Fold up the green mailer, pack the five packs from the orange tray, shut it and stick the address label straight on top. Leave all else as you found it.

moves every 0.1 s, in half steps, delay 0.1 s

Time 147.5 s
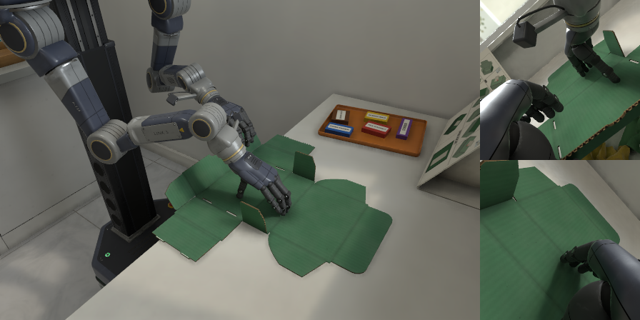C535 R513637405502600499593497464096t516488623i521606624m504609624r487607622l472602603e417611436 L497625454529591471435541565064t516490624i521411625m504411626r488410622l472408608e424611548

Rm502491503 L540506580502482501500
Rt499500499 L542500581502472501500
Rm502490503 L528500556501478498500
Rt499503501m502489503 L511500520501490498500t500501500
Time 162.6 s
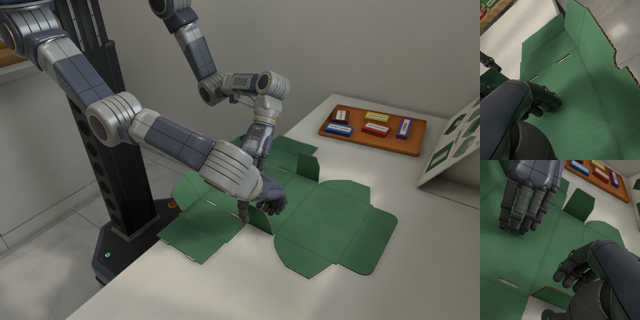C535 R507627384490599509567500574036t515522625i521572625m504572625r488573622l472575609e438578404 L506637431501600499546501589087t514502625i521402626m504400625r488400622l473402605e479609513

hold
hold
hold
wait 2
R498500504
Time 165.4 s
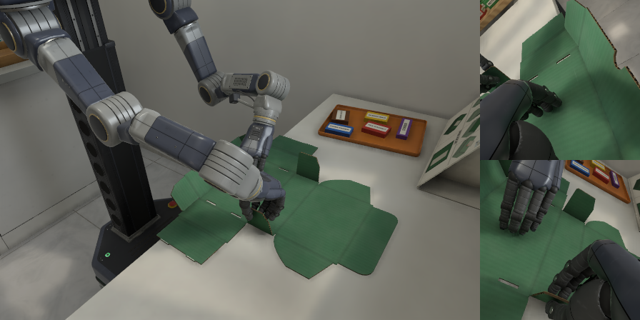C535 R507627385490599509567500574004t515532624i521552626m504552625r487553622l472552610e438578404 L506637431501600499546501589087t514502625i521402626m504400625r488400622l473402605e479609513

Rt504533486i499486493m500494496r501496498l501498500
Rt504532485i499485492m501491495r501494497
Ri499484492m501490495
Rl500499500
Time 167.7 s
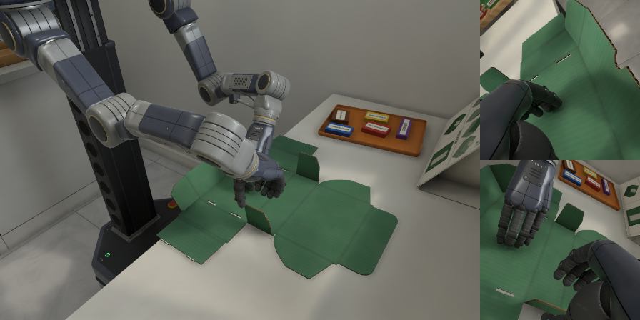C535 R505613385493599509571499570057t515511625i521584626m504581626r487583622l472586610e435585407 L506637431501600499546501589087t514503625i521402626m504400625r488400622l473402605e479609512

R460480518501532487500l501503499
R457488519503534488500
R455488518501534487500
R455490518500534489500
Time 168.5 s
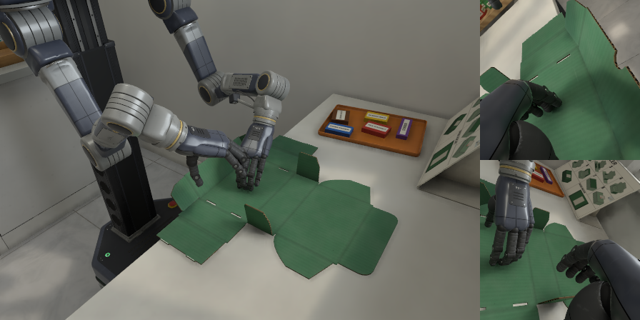C535 R487605393518598507594481527070t515504625i521589626m504590625r487589622l473592608e415609425 L506637431501600499546501589087t514503625i521402626m504401625r488400622l473402605e479609512

R459492520499532487500
R460494518498534488500
R460498518499534491500
R459502520499534491500
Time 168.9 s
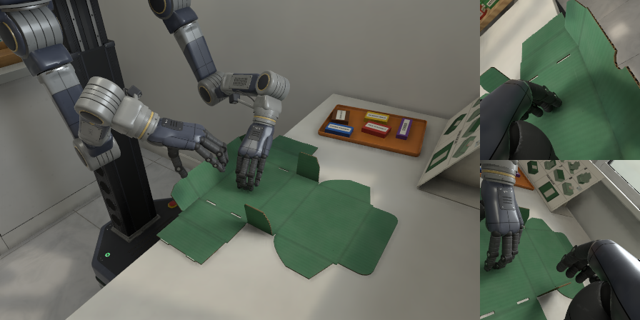C535 R478604396528596500596472502070t515504625i521589626m504590625r487589622l473592608e403616436 L506637431501600499546501589087t514503625i521402626m504400625r488400622l473402605e479609512

R461506520499534491500
R462508518499534493500
R462512518498534495500
R463514521498536495500
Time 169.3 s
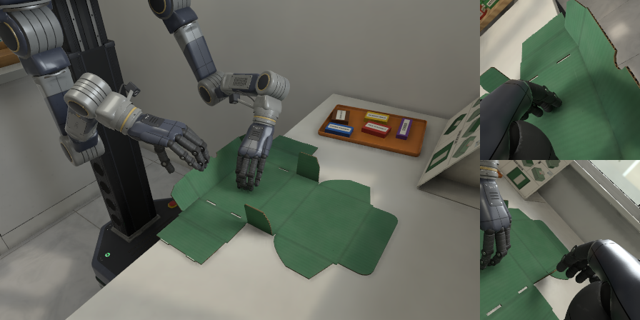C535 R469605400533594491591466478070t515504625i521589626m504590625r487589622l473592608e385618447 L506637431501600499546501589087t514503625i521402626m504400625r488400622l473402605e480609512

R462514523498536495500
R463514521498536495500
R465518522498534495500
R474542521498528495500
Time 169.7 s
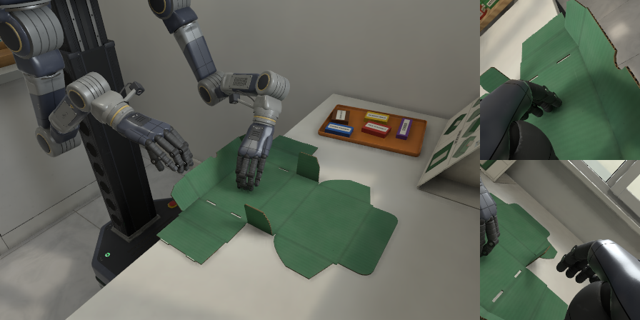C535 R461608404533592481580462454070t515504625i521589626m504590625r487589622l473592608e365614456 L506637431501600499546501589087t514503625i521402626m504400625r488400622l473402605e480609512

R486570518497520497500
R507586503499510497500
R531588483
R530562480
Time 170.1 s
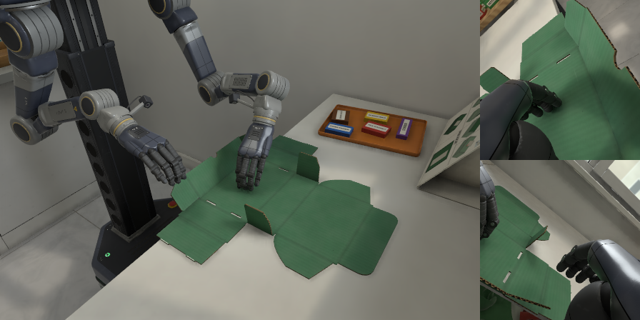C535 R460623406533591476573459446070t515504625i521589626m504590625r487589622l473592608e355610460 L506637431501600499546501589087t514503625i521402626m504400625r488400622l473402605e480609512

R513524490
hold
hold
hold
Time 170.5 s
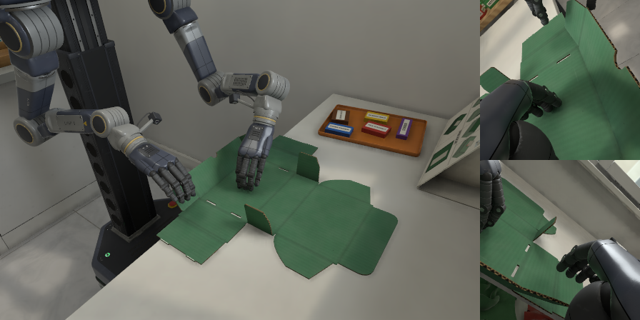C535 R463628404533591476573459446070t515504625i521589626m504590625r487589622l473592608e356610459 L506637431501600499546501589087t514503625i521402626m504400625r488400622l473402605e480609512

hold
R503500499
hold
R503502499
hold
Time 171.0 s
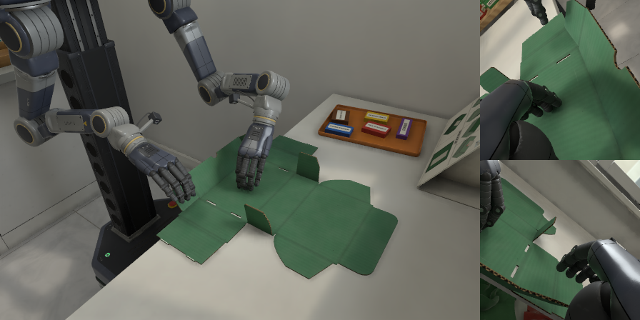C535 R463628404533591476573459446070t515504625i521589626m504590625r487589622l473592608e357611459 L506637431501600499546501589087t514503625i521402626m504400625r488400622l473402605e480609512

hold
R514486487
R531474472
R543470470
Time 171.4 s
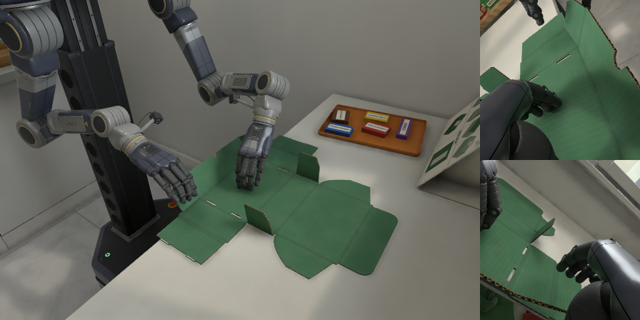C535 R465626402533591476573459446070t515504625i521589626m504590625r487589622l473592608e359612458 L506637431501600499546501589087t514503625i521402626m504400625r488400622l473402605e480609512

R547472477
R550472489
R553476503t501501500
R553476523t501502500
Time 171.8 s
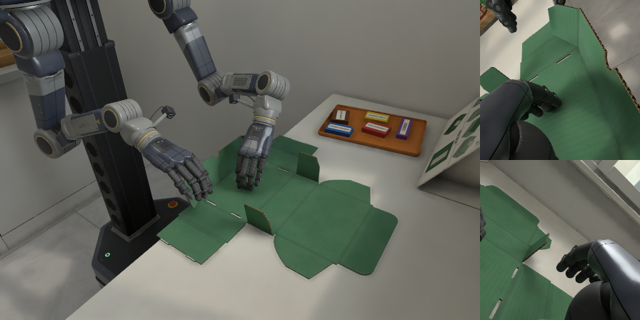C535 R477620398533591476573459446072t514503624i521589626m504590625r487589622l473592608e375617450 L506637431501600499546501589087t514503625i521402626m504400625r488400622l473402605e479609512

R551478539
R544488556501502503500
R533502564504500506500t502502500
R517516568506500507500
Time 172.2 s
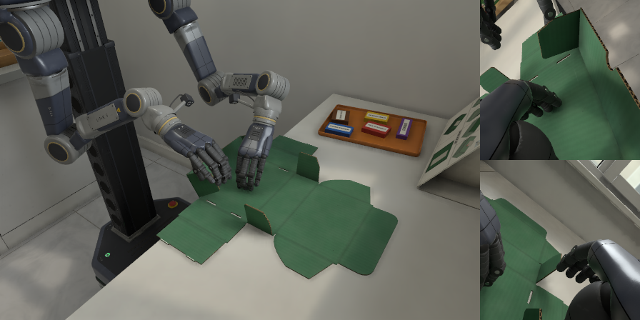C535 R486618409531592477574461445070t514505624i521589626m504590625r487589622l473592608e383618446 L506637431501600499546501589087t514503625i521402626m504400625r488400622l473402605e479609512

R500528565506500507500
R485534555
R480528537501500503500t502499500
R493504506
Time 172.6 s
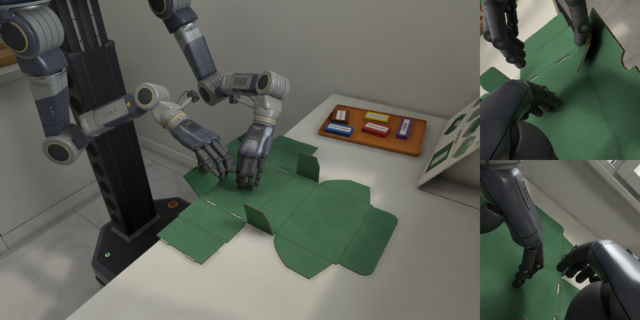C535 R484624420528594479575465444068t516506624i521589626m504590625r487589622l473592608e378618446 L506637431501600499546501589087t514503625i521402626m504400625r488400622l473402605e480609512

R512480477500500500500t501498500
R514470456497500497500t500498500
R504472450496500494500t500498500
R490476448496500494500t499499500
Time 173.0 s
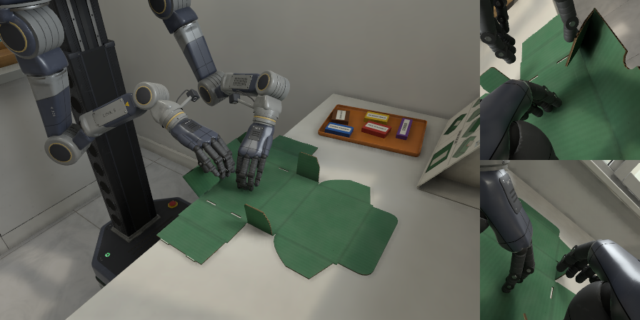C535 R486619412530593478574463444069t516505624i521589626m504590625r487589622l473592608e382618446 L506637431501600499546501589087t514503625i521402626m504400625r488400622l473402605e480609512

R480480450496500494500
R472478460
R466472472499500497500
R464456493
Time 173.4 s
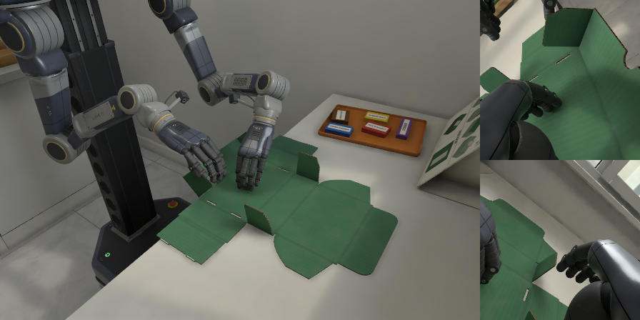C535 R480613403533591476573460445070t516504624i521589626m504590625r487589622l473592608e380618448 L506637431501600499546501589087t514503625i521402626m504400625r488400622l473402605e480609512

R467446512
R481464514
R495488507
hold
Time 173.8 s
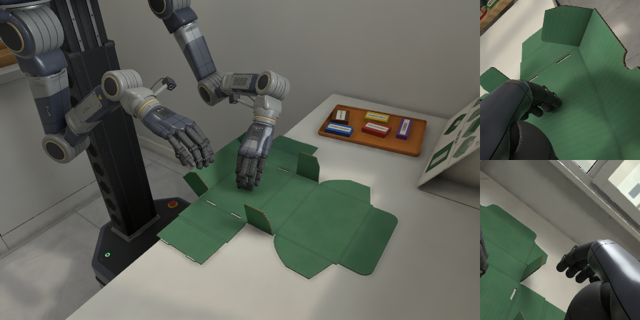C535 R475606405533591476573459445070t516504624i521589626m504590625r487589622l473592608e380618448 L506637431501600499546501589087t514503625i521402626m504400625r488400622l473402605e480609512

hold
R509490493503488503500t499508500i500492500m500492500r500492500l500492501
R519482486506476507500t499512500i500489500m500488500r500488500l500488501
R523488482508468508500i500489500m500488500r500488500l500488500
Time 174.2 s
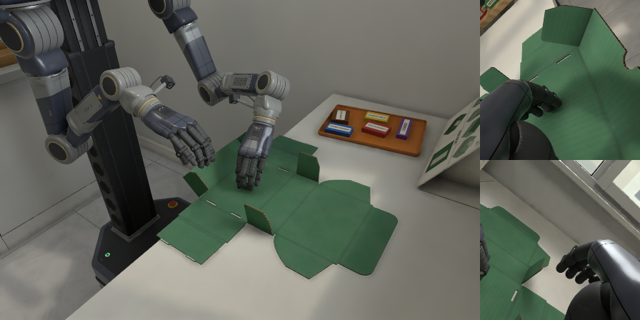C535 R477604404532593481579462451058t515510625i521583626m504583625r487583622l473584610e385618446 L506637431501600499546501589087t514503625i521402626m504400625r488400622l473402605e480609512

R526502481509466508500t500510500i500489500m500489500l500491500
R526508481509464508500t501503500i500498500m500499500r500496500l500496500
R526508481509464508500t501513498i500493499m500497499r500496500l500497500
R526506481509464508500t500503500i500498500m500498500
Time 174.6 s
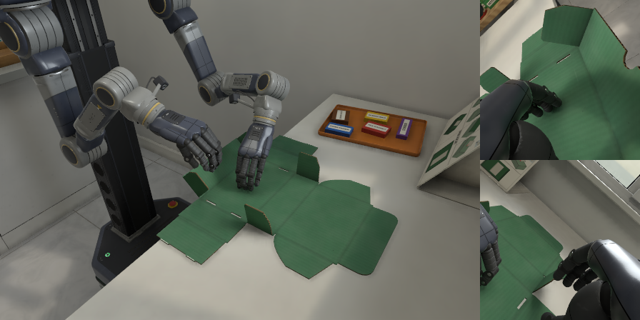C535 R483605400529595496591471472041t515520624i521575625m504576625r487575622l473576609e397617439 L506637431501600499546501589087t514503625i521402626m504400625r488400622l473402605e479609512

R526506481509464508500t500508499i500493499m500496500
R528506481509466508500t500497501i500500501m500498501
R528506481507466509500i500501500e557476459
R528508481505464509500
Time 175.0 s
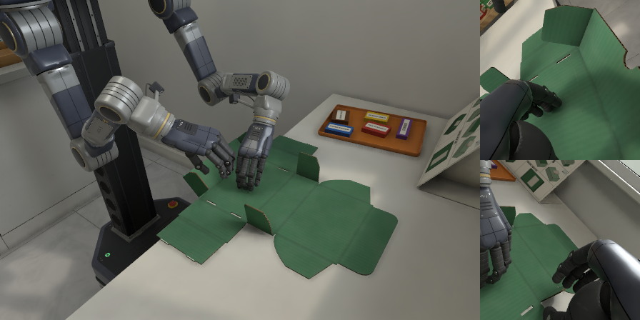C535 R488607396522597509598478496034t515523624i521572626m504572625r487573622l473575609e409613429 L506637431501600499546501589087t514503625i521402626m504400625r488400622l473402605e479609512

R528510481505464509500
R528510481505464509500
R529508482502464510500
R529508484499464508500
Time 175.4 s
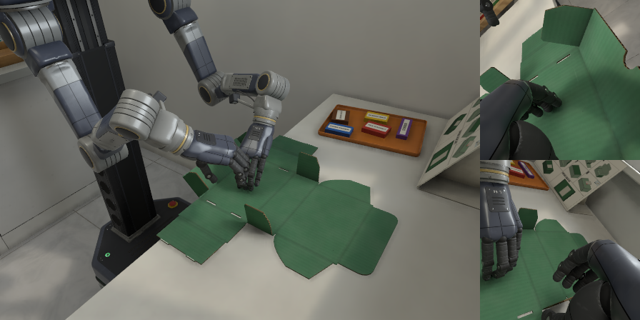C535 R494609392511598517596485522036t515522625i521573625m504572626r487573622l473575609e419605419 L506637431501600499546501589087t514503625i521402626m504400625r488400622l473402605e479609512

R530508487497464507500
R530508485497464507500
R531508483494464508500
R530510485494464508500
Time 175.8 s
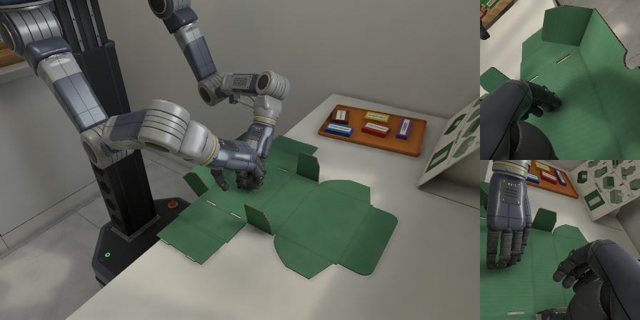C535 R500611389501599516587491549036t515522625i521573625m504572626r487573622l473575609e427595410 L506637431501600499546501589087t514503625i521402626m504400625r488400622l473402605e479609512

R530512487494464508500
R530516487493464506500
R529524488493466506500
R521540492496476505500
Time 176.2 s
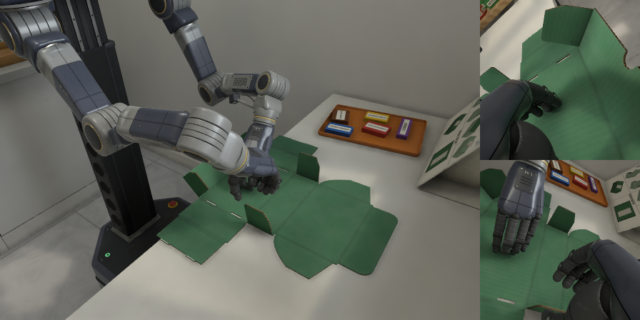C535 R506614385491599511571499571036t515522625i521573625m504572626r487573622l473575609e436580403 L506637431501600499546501589087t514503625i521402626m504400625r488400622l473402605e479609512

R510552496497488501500
R503556497
R502552501
R502532501500500500500
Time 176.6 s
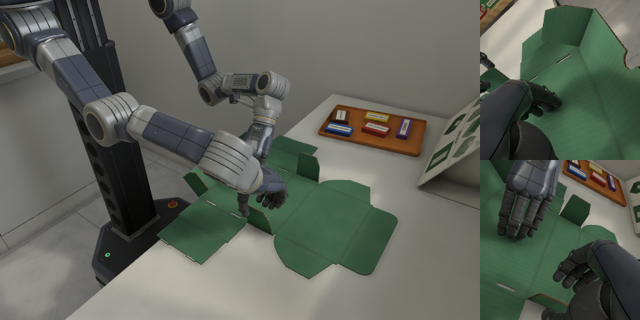C535 R507626385490599509567500574036t515522625i521573625m504572626r487573622l473575609e437578403 L506637431501600499546501589087t514503625i521402626m504400625r488400622l473402605e479609512

hold
R500500500
hold
Rt500505500i500496500m500495500r500495500l500496500
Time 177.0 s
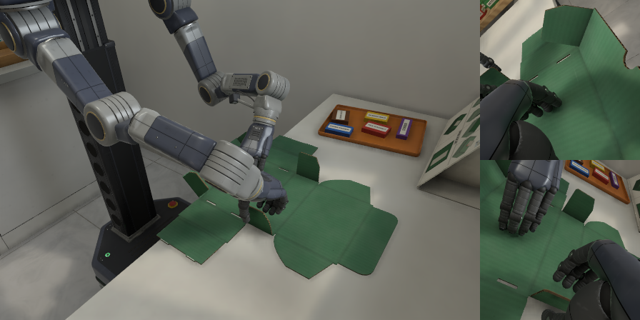C535 R508627385490599510567500575036t515522625i521573625m504572626r487573622l473575609e437577403 L506637431501600499546501589087t514503625i521402626m504400625r488400622l473402605e479609512

Rt500506500i500495500m500494500r500494500l500495500
hold
Rt500505500i500495500m500494500r500494500l500495500
Rt500505500i500495500m500494500r500494500l500495500
